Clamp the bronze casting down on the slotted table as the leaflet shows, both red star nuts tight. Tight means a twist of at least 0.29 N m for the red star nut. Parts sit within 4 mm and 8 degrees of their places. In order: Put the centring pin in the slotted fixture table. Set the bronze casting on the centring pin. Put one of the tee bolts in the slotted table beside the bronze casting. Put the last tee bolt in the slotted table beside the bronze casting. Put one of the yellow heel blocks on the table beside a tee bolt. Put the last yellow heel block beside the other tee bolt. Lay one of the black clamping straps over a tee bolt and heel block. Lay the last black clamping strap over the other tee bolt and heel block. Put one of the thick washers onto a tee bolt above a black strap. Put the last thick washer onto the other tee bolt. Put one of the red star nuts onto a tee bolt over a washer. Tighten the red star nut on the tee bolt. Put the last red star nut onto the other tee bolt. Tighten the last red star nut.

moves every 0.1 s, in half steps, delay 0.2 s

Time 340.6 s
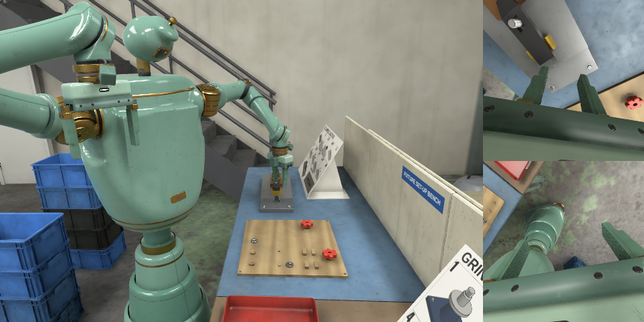C516 R433536403500600500435500424110e365500388 L536622571500600501559500419045e501523620

L490506386498540499500
L481508386497540501500
L469506388499540502500
L460504392500540500500e564530415
L449504398500540500500e558526410
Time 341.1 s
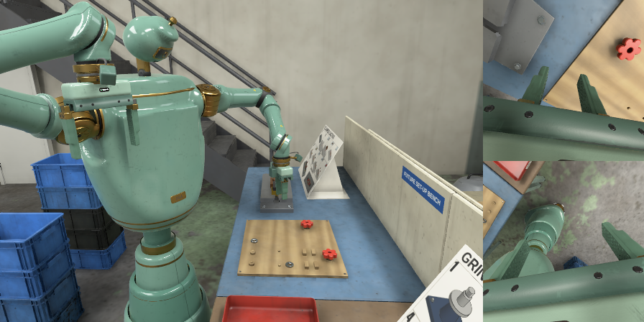C516 R433536403500600500435500424110e365500388 L534624540500600500525500403045e521532605

L440506405498540499500e551528407
L430506412498540499500
L426504415500540500500
L429512420500534500500
L435526425499524502500
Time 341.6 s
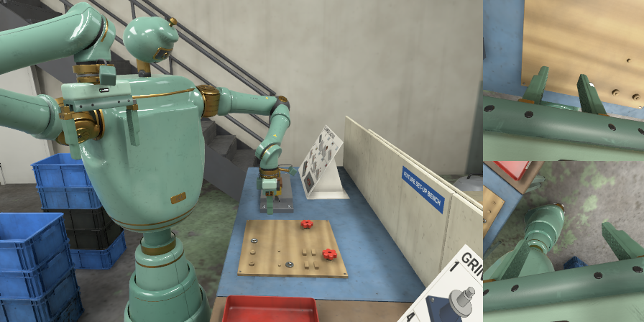C516 R433536403500600500435500424110e365501388 L519625514500600500488500401045e537541580

L449542442499514502500
L466554463
L483554484
L494544495
L500528500
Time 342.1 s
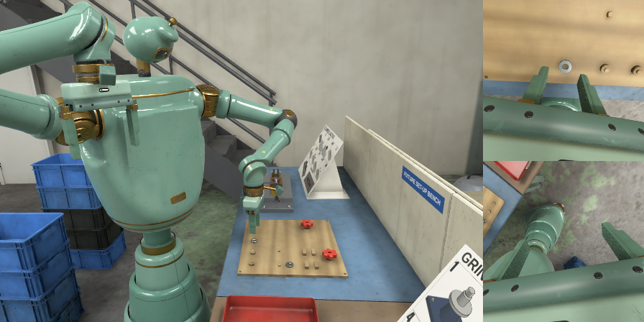C516 R433536403500600500435500424110e365500388 L505635498500600501472501404045e540551556

hold
hold
L499500502
hold
L500502500
L500510500
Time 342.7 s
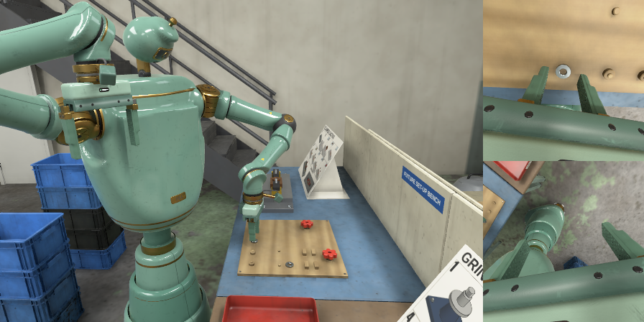C516 R433536403500600500435500424110e365500388 L505640498500600500473500404045e539555555

L501520498
L500524500
L500520500
L500512500
hold
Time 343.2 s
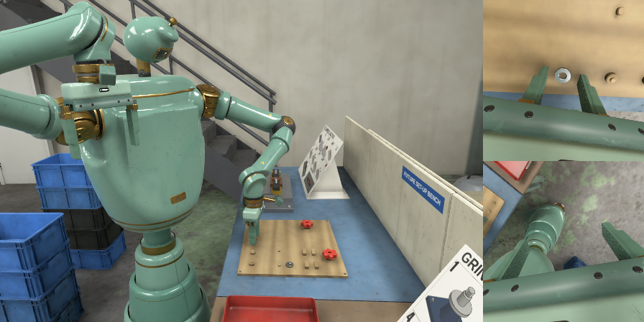C516 R433536403500600500435500424110e365500388 L505644498500600500473500404045e538557554

L499502502
L499502502500500500500
hold
L499502502500500500460
L499502502500500500460
L499502502500500500472
